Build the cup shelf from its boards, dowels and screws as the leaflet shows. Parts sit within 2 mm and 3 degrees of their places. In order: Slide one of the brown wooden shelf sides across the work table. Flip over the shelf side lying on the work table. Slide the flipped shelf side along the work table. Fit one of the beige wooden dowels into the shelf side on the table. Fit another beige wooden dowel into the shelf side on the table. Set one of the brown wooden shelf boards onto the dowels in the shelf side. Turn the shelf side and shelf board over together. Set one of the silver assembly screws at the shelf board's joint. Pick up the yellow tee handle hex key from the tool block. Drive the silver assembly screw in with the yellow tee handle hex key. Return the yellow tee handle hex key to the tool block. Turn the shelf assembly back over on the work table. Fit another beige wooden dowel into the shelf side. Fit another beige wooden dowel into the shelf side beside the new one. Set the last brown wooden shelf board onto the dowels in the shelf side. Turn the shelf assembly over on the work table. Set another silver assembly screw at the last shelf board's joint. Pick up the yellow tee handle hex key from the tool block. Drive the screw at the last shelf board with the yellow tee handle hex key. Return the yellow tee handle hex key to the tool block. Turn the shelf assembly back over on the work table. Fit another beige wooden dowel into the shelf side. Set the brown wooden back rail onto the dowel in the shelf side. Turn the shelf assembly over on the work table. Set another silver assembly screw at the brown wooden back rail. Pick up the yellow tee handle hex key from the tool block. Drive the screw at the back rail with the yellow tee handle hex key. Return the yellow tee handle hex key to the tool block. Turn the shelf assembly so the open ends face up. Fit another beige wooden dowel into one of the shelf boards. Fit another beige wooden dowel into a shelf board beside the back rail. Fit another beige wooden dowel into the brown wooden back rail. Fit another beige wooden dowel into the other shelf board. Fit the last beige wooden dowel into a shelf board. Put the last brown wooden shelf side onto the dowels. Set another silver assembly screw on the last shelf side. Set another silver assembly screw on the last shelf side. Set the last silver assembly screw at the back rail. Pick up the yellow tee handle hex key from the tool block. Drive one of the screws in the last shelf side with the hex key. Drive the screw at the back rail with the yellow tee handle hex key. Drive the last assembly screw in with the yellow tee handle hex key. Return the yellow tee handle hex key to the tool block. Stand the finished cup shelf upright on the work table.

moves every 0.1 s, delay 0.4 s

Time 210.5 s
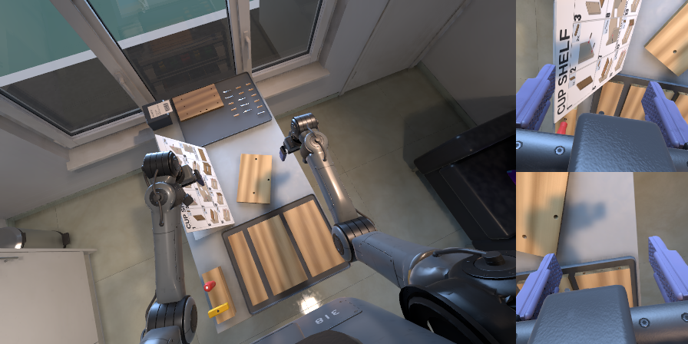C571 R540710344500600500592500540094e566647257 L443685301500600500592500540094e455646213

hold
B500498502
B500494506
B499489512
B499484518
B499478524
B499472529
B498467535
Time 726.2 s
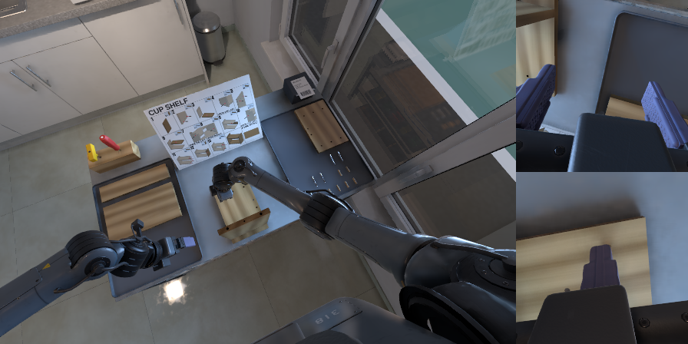C571 R461727301481598492460500592000e540637268 L436688249519598508410521462094e374583201

R499501502
R499501501
hold
hold
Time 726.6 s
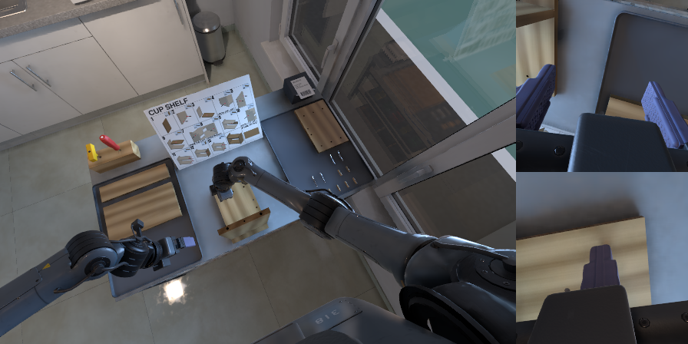C571 R461727302481598492460500592000e540636268 L436688249519598508410521462094e374583201

hold
R500501500
R500504500
R500507500
R500509500
R500510500
R501511500
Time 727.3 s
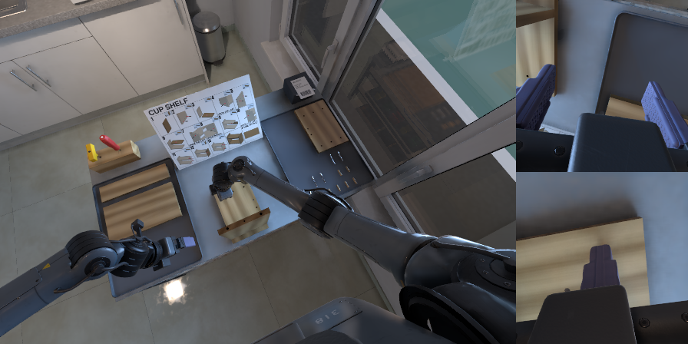C571 R461728302481598492460500592000e539636269 L436688249519598508410521462094e374583201

R501511500
R501512499
hold
hold
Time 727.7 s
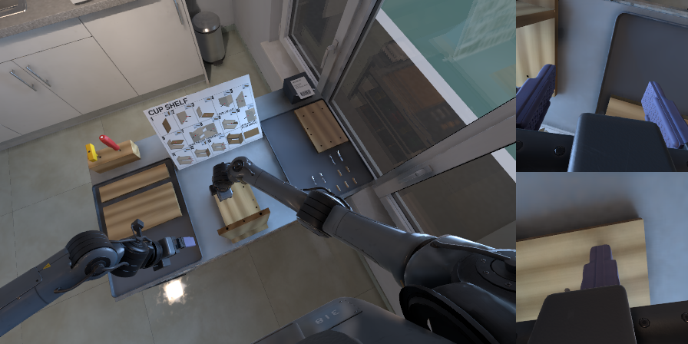C571 R461729302481598491460500591000e538635269 L436688249519598508410521462094e374583201

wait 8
R500502499500500500526
R501503499
R502496499501501500500
R503487499
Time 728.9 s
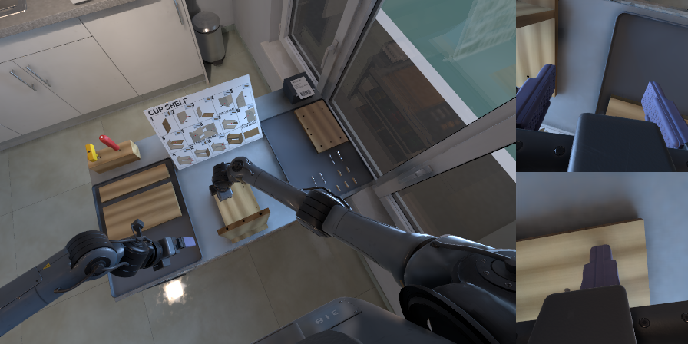C571 R460729302481598491459500591000e538635269 L436688250519598508410521462094e374583201

R506480501501498500500
R513479505503496499500
R524481511505494498500
R533485516507491496500
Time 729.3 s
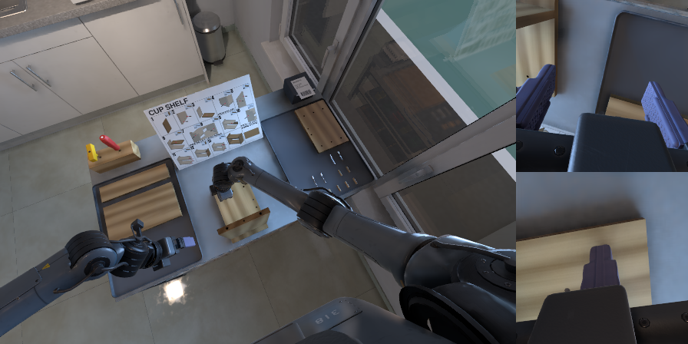C571 R461728302481598492460500592000e539636269 L436688250519598508410521462094e374583201

R538488520509490496500
R539490520510489496500
R541492519510488496500
R542493518510488496500
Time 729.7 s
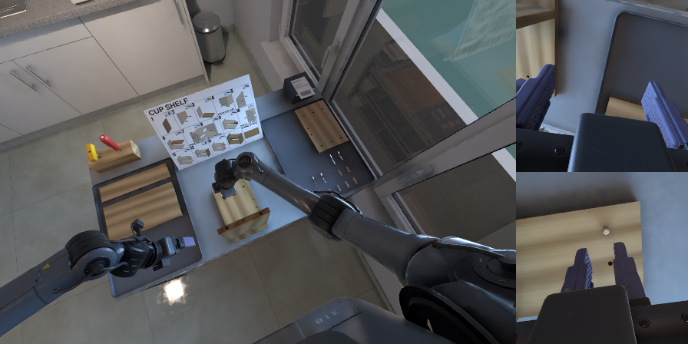C571 R467720304483598496455496589026e547639267 L436688249519598508410521462094e374583201

R544497514510488495500
R545500509510488495500
R543502505510488496500
R541502504510489496500
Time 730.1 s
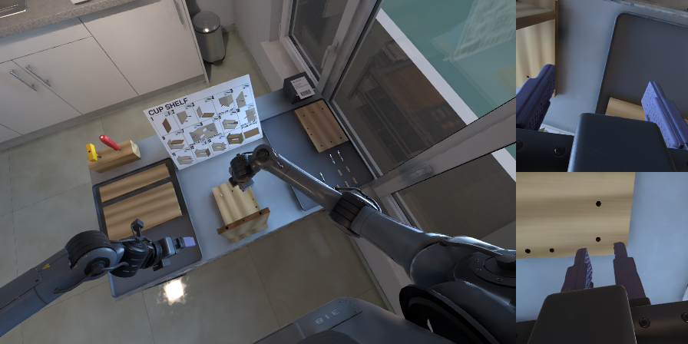C571 R484715313488599508440486579026e562641270 L436688249519598508410521462094e374583201

R542502504511489496500
R543502504511488496500
R543502504510488496500
R540502503510488496500
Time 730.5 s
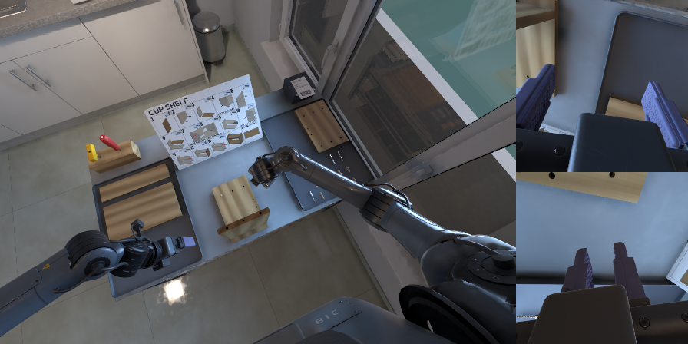C571 R504714317492597522425480564026e583638273 L436688249519598508410521462094e374583201

R540501503510488496500
R542501504511488496500
R544501505511488496500
R543501506511487496500
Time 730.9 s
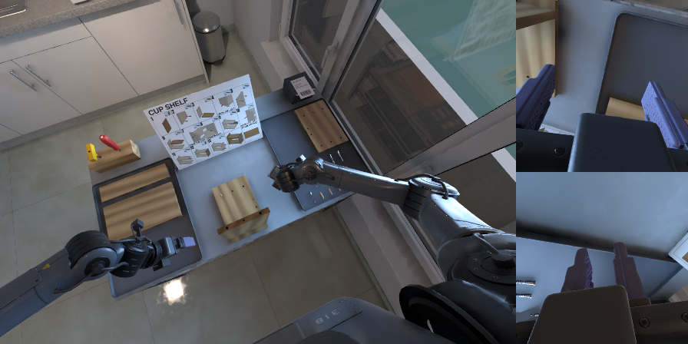C571 R523715319493593536414476545026e604628277 L436688249519598508410521462094e374583201

R541503506511488496500
R540504504511489497500
R541506503511488496500
R544507503511488496500
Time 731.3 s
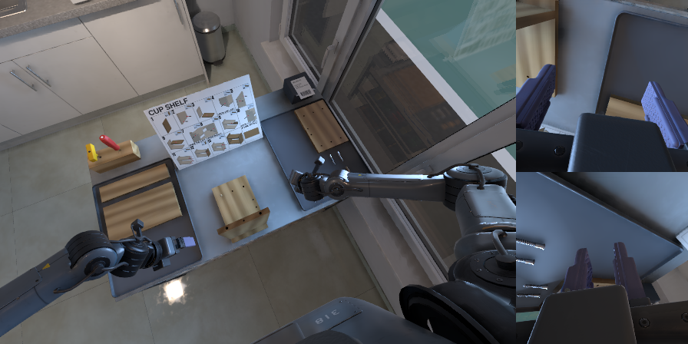C571 R542715321491586549406477524026e619615279 L436688249519598508410521462094e374583201

R545509502511488496500
R545510501511487496500
R543510501511488496500
R540509502511489496500
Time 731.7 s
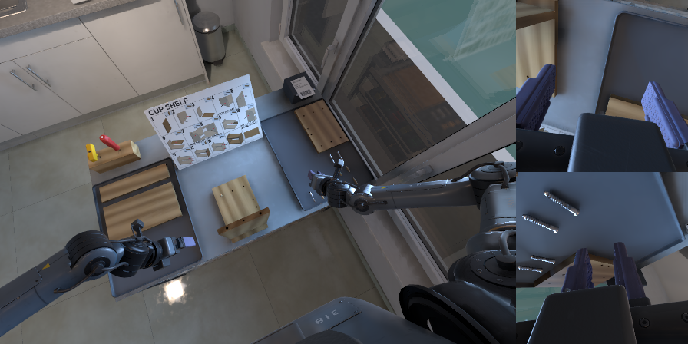C571 R560717322486578561402481503026e627608277 L436688249519598508410521462094e374583201

R533513505510489496500
R527516509509489496500
R517518512508491497500
R509518512507494498500
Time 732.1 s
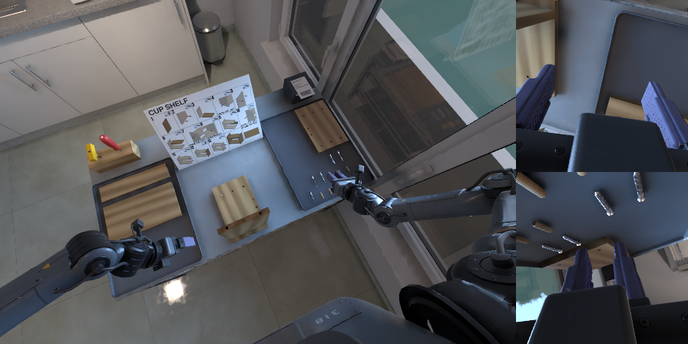C571 R580721323478568570403488481026e631606273 L436688249519598508410521462094e374583201

R503515508504496499500
R502511503
R502506501
R501504500
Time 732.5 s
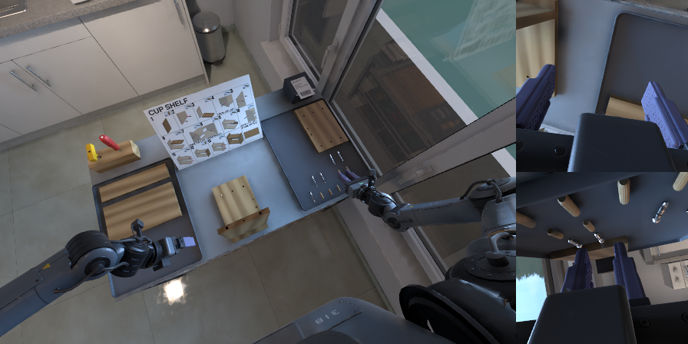C571 R592728327470560574407497464026e627613270 L436688249519598508410521462094e374583201

hold
hold
hold
hold
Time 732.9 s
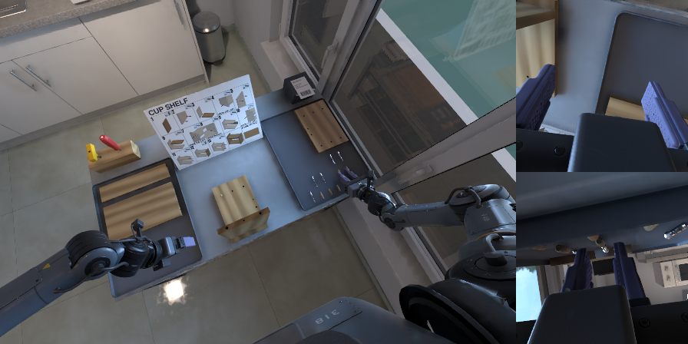C571 R594733329467557575408499461026e623619268 L436688249519598508410521462094e374583201

R500501501501499499500
R499501502501498499500
R498501502500497500500
R498501502
R499502501500499500500
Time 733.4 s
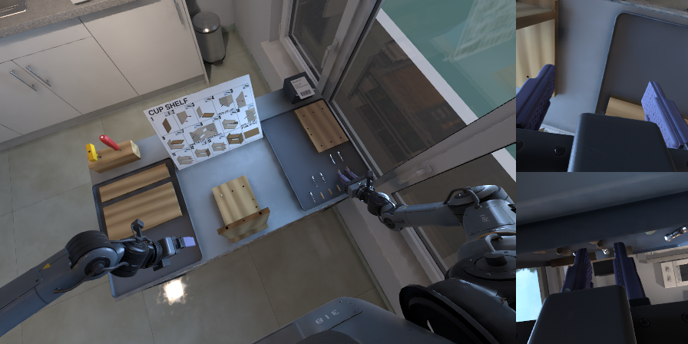C571 R594733329468557575408500461026e623620268 L436688249519598508410521462094e374583201

hold
R501501500
R501501500
R500501500
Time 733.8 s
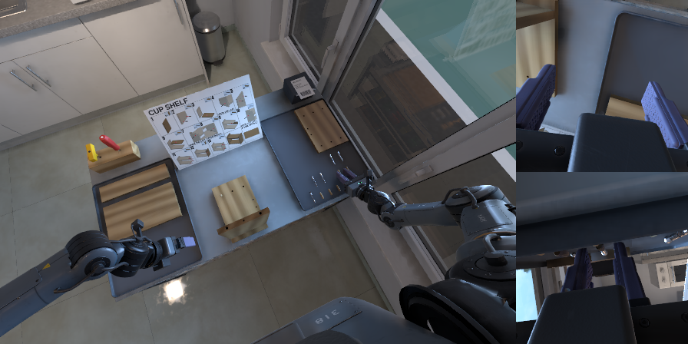C571 R593734330465557575409500458026e622620268 L436688250519598508410521462094e374583201

R500501500
R500502500
hold
R500500499
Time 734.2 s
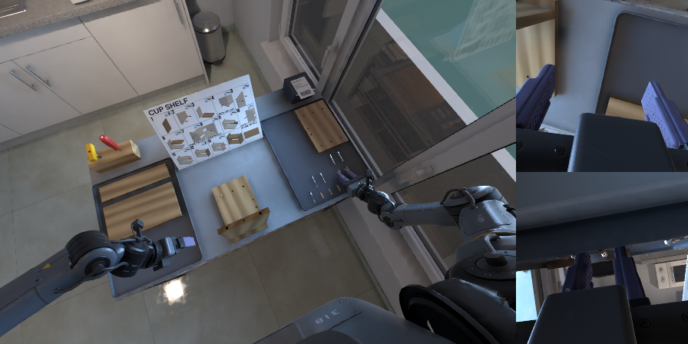C571 R593734330465557574410500457026e621621268 L436688249519598508410521462094e374583201

hold
hold
hold
hold
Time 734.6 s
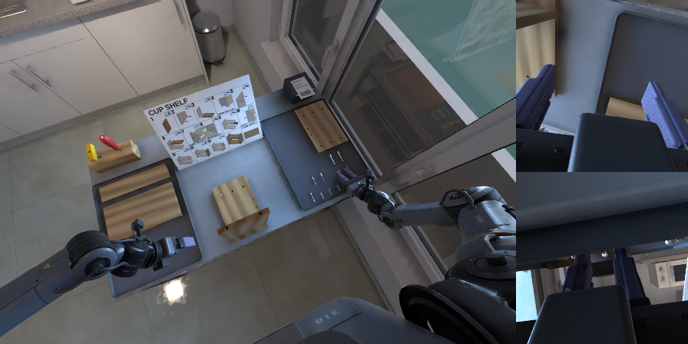C571 R593734330465557575410500457026e621621267 L436688250519598508410521462094e374583201

hold
R500500500500500500494
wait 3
R500500500500500500494
hold
R500500500500500500495
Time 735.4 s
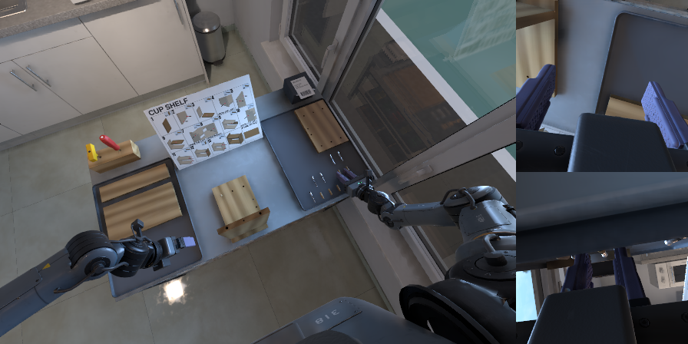C571 R593734330465557574410500457020e621621268 L436688249519598508410521462094e374583201

hold
R500500500500500500497
hold
hold
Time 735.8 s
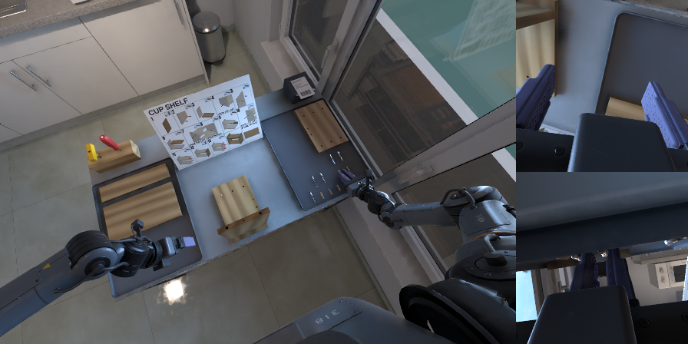C571 R593734330465557574410500457008e621621268 L436688249519598508410521462094e374583201

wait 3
R500496500
R500492499
R500488498498501501500
R497486495495503502500
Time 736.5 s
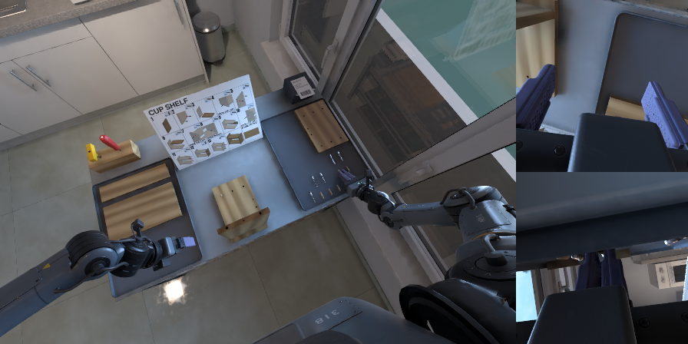C571 R593734330465557574410500457006e621621268 L436688249519598508410521462094e374583201

R494486491492506503500
R490487488489509504500
R488488487488510504500
R487489487487509505500
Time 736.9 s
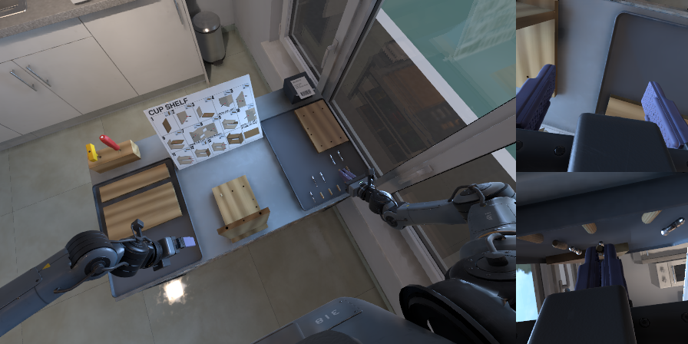C571 R593730329466558574409499459006e624617269 L436688249519598508410521462094e374583201

R485490487487509505500
R483490490487510505500
R479493494487509505500
R475495498488509505500
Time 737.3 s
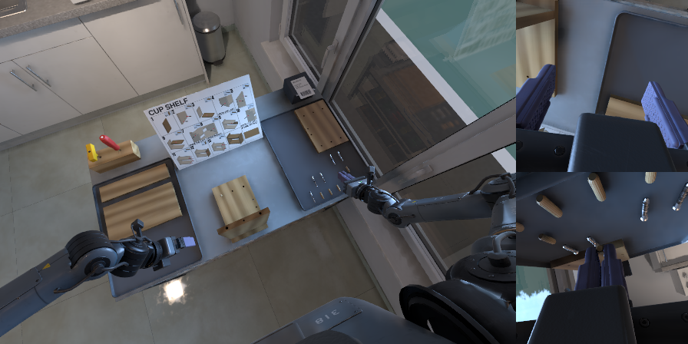C571 R588725324472568567405487473006e631607271 L436688250519598508410521462094e374583201

R471497501488509504500
R468498502487509504500
R467498503486510505500
R468498503486510505500
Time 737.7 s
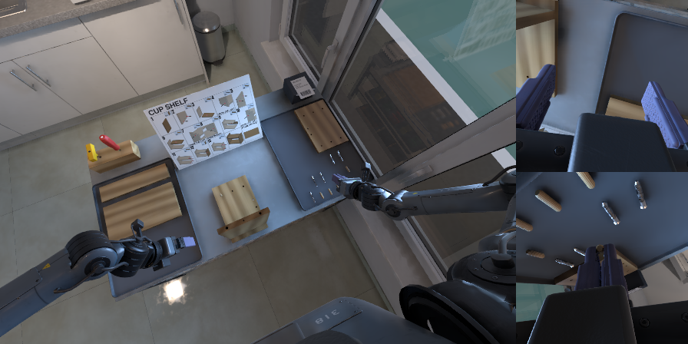C571 R580721320475578557403476490006e634600273 L436688249519598508410521462094e374583201

R470498503487510505500
R471498503488509505500
R471499503487509504500
R470499503487510504500
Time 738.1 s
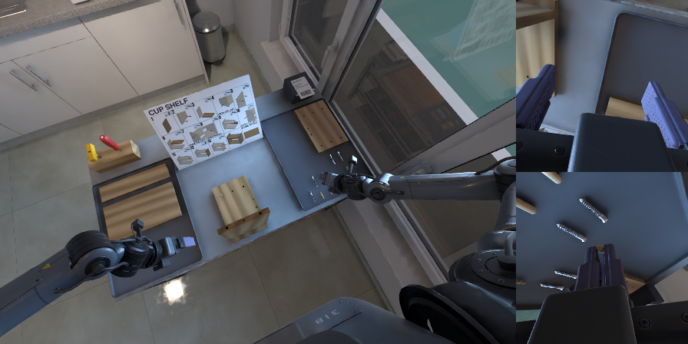C571 R566720321476587544405469510006e631600277 L436688249519598508410521462094e374583201

R468498502487510505500e480509514
R468498501487510505500
R466499500486510505500
R464500498486510505500
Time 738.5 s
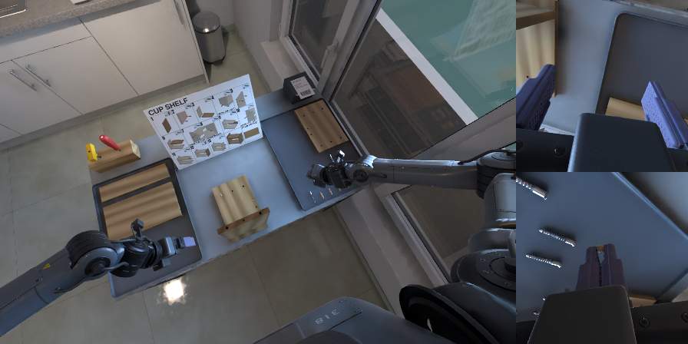C571 R553719322476592530411466531006e625604282 L436688249519598508410521462094e374583201

R464500496487509504500
R464500496488509504500
R463501495488509505500
R462501495487510505500
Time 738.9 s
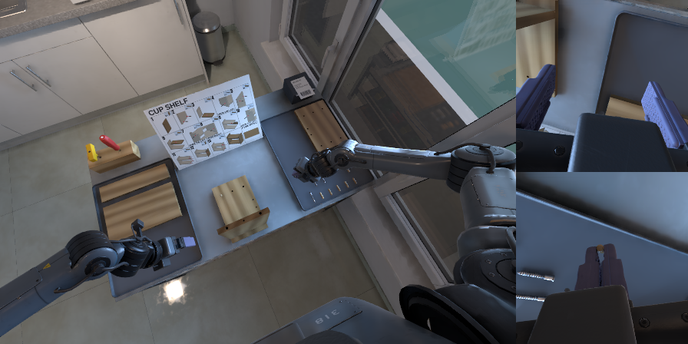C571 R538719322471595515420468551006e616609287 L436688249519598508410521462094e374583201

R461502496487510505500
R461502495487510505500
R462502494487509504500
R463503495488509504500
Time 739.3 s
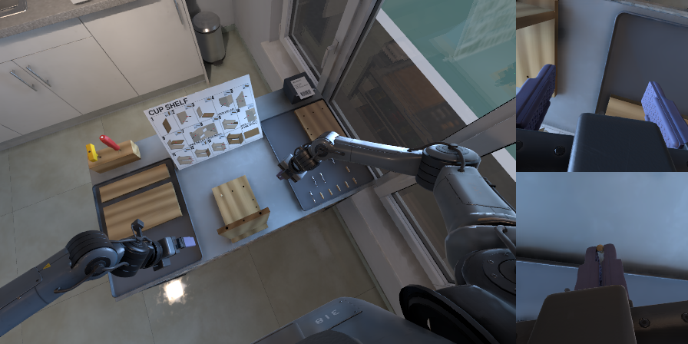C571 R521719320466594501431474567006e604615291 L436688249519598508410521462094e374583201

R463503496489509505500
R465504494489509504500
R471508494490508504500
R477512494491507503500
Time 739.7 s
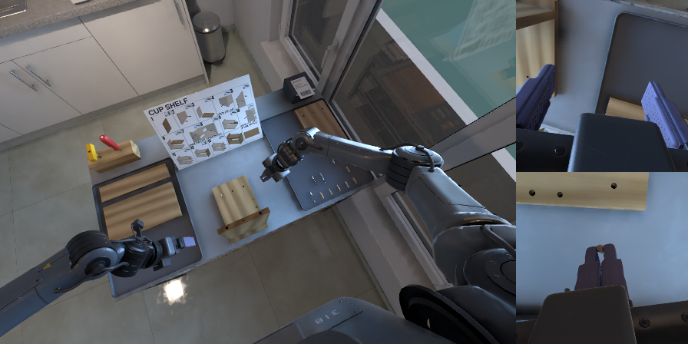C571 R504720318458590488444485581006e590621292 L436688249519598508410521462094e374583201

R486515494493505502500
R491514496496503502500
R496511498498502501500
R498508500
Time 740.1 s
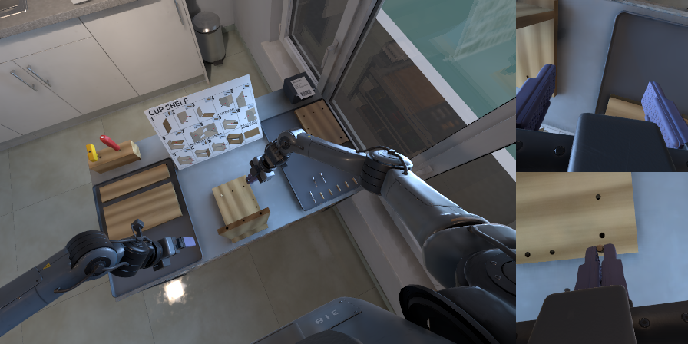C571 R490723316451585480456496589006e576625292 L436688250519598508410521462094e374583201

R499506500
R500504500
hold
hold
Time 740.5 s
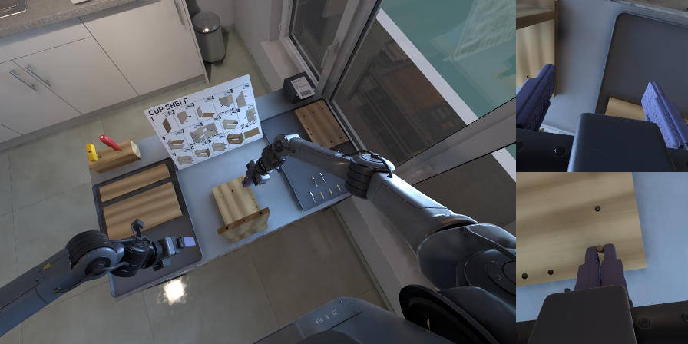C571 R486728314448582477460500592006e567627290 L436688249519598508410521462094e374583201

hold
hold
R501500501500500501500
hold
R501500500
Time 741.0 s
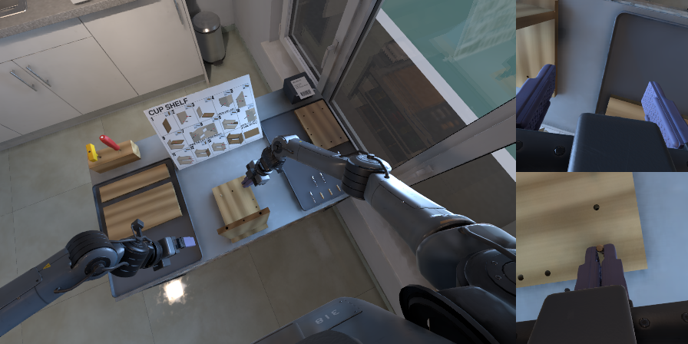C571 R486730314448582477460500592006e565627290 L436688249519598508410521462094e374583201

hold
R500501500
hold
R500501500
R500502500
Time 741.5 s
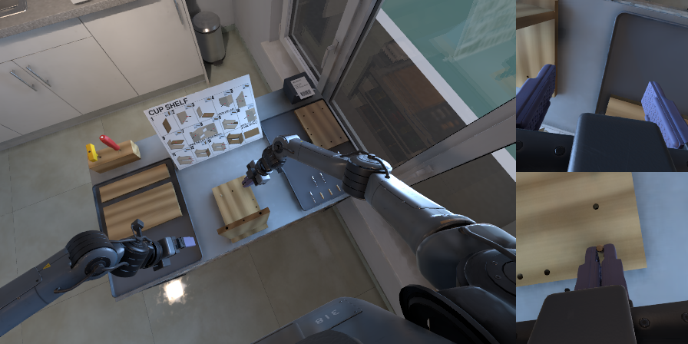C571 R486730314447582477460500592006e565627290 L436688249519598508410521462094e374583201

hold
R500501500
R500502500
hold
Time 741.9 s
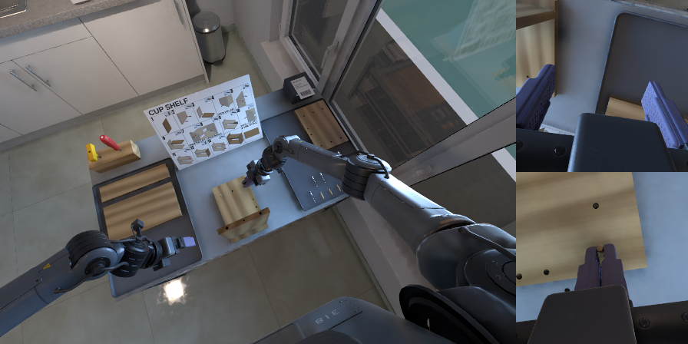C571 R486730314447582477460500592006e565627290 L436688249519598508410521462094e374583201

R500502500
R500503500
R500503500
R500503500
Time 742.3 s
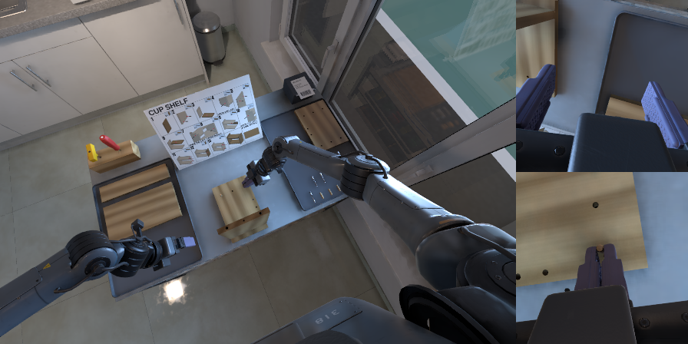C571 R486731314447582477460500591006e564627290 L436688249519598508410521462094e374583201

hold
R500503500
hold
hold
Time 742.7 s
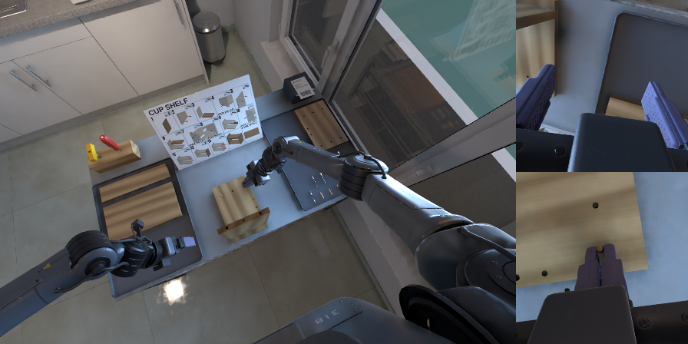C571 R486732314447582477460500591006e563627290 L436688249519598508410521462094e374583201

R500502500501500500510
R500501500
R500500500
R500499500
hold
R500498500
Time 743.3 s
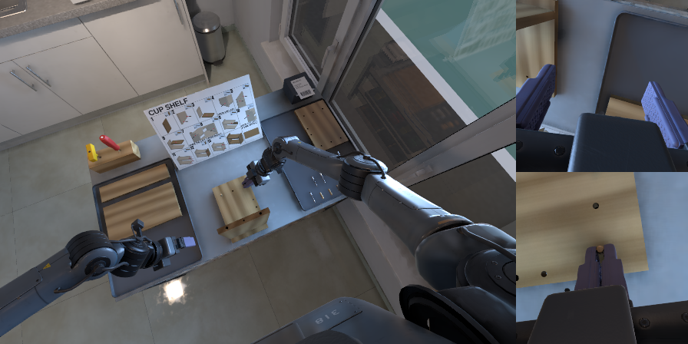C571 R486732314447581477459499591006e563628289 L436688249519598508410521462094e374583201

R502495501500500499500
R505491501501500497484
R502490501503500494500
R499493499504500490500
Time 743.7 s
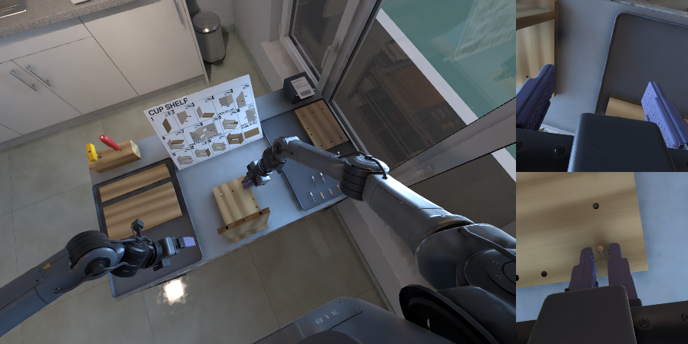C571 R486732314447582477459499591016e564628289 L436688249519598508410521462094e374583201

R495495497505500487500
R495495497506500485500
R495495498507500484500
R496496498506500486500
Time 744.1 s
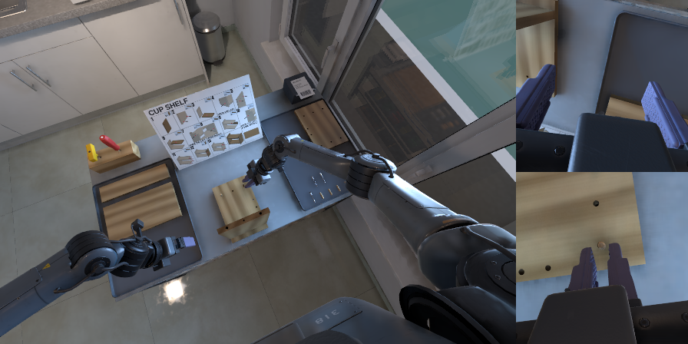C571 R487728315451585479460499591016e568627290 L436688250519598508410521462094e374583201

R497499498504500490500
R499503499503500494500
R500504499501500497500
R500504499
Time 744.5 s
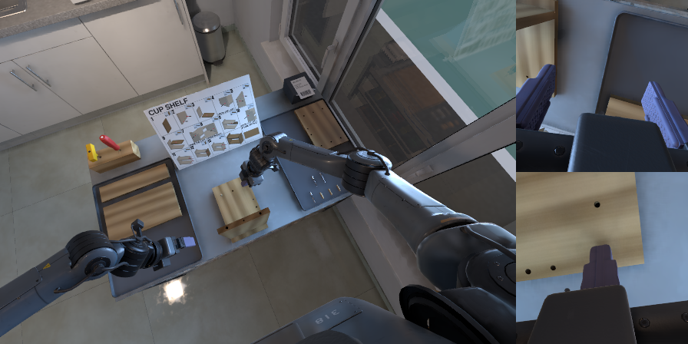C571 R485726314471595487460500591000e564625292 L436688250519598508410521462094e374583201

hold
hold
hold
R500502500
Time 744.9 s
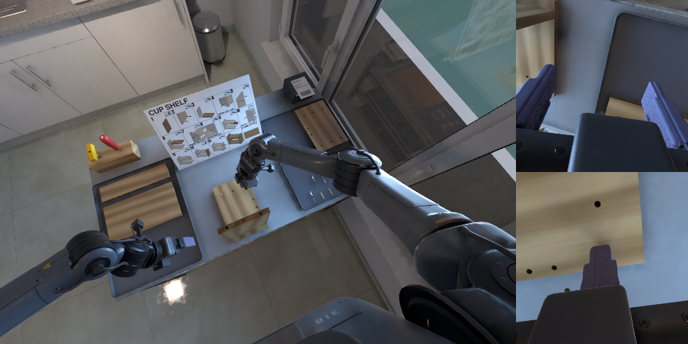C571 R485727313481598492460500592000e558625292 L436688249519598508410521462094e374583201

R500504500
R500506500
R500507500
R500509500
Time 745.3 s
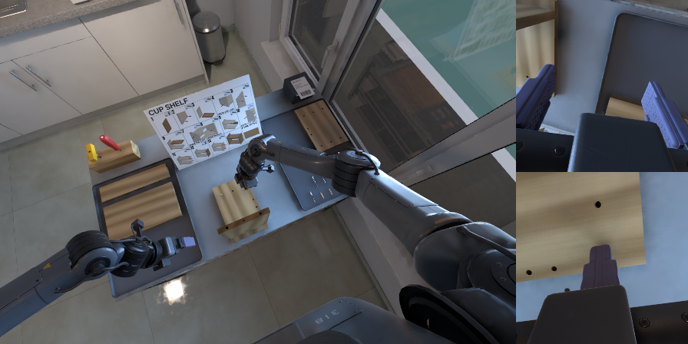C571 R484727313481598492460500592000e558625292 L436688249519598508410521462094e374583201

R500509500
R501509500
R501509499
R501510499
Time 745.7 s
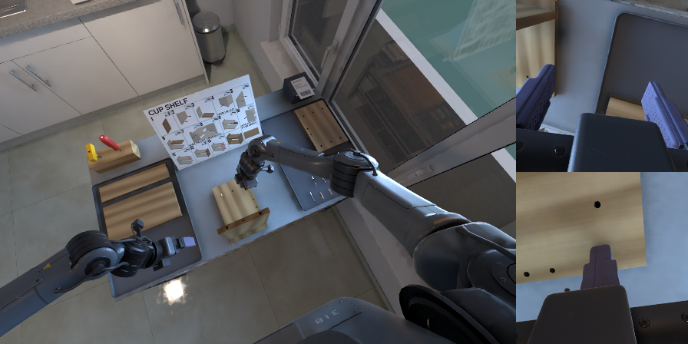C571 R484729313481598491460500591000e557625291 L436688250519598508410521462094e374583201

hold
R502511498
hold
R502511497
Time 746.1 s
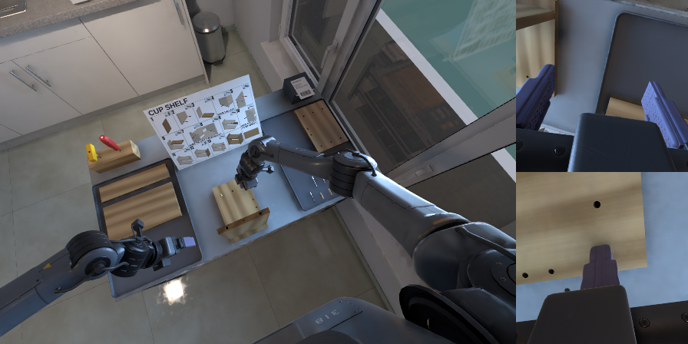C571 R484730313481598491459500591000e556625291 L436688250519598508410521462094e374583201

R503511496
hold
R503512496
hold
hold
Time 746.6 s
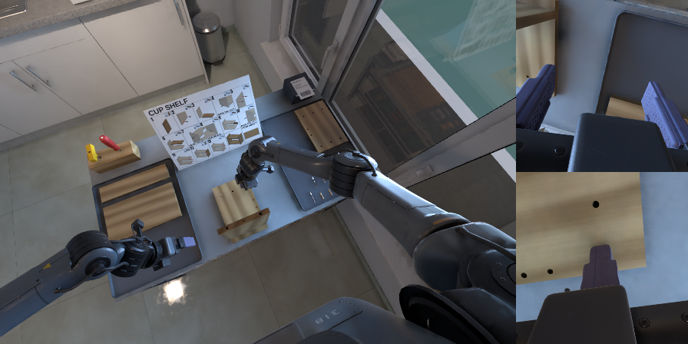C571 R484730313481598491459500591000e556625291 L436688250519598508410521462094e374583201

R501502497500500500540
R503502496500500499540
R503495496500500499540
R503486497500499499540
R504480500501496500540
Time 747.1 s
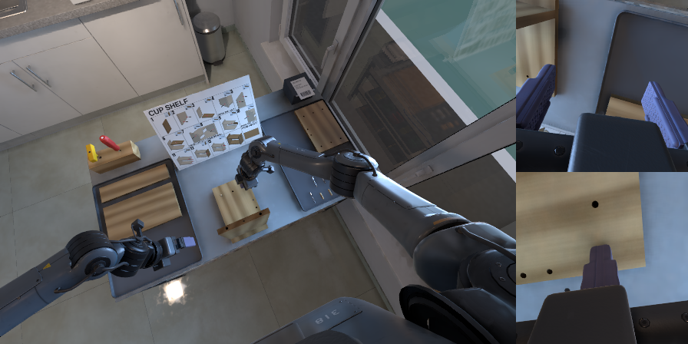C571 R484730313480598492460500591000e557626291 L436688250519598508410521462094e374583201

R506480501501493501540
R509483500502489501540
R510485501503485501540
R511486502503483501533
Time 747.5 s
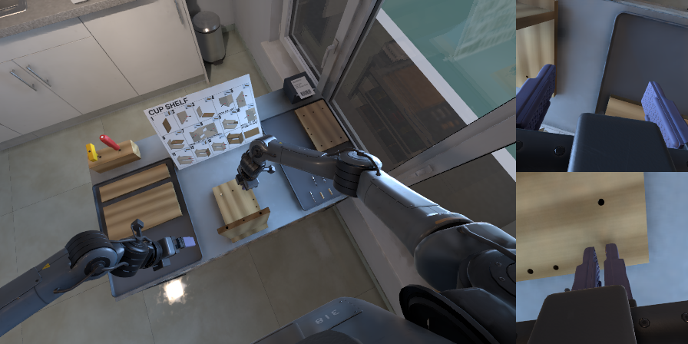C571 R485726312481598492459500591018e560625292 L436688249519598508410521462094e374583201

R512487502503483501500
R513487500503483501500
R513487500503483502500
R512487501503483502500
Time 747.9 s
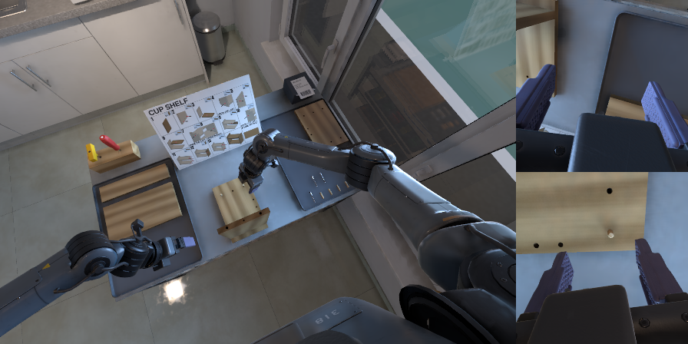C571 R489718312481598492445496583075e567622295 L436688249519598508410521462094e374583201

R511487501503484501500
R511487501503484501500
R511487501502484501500
R513487498502484501500
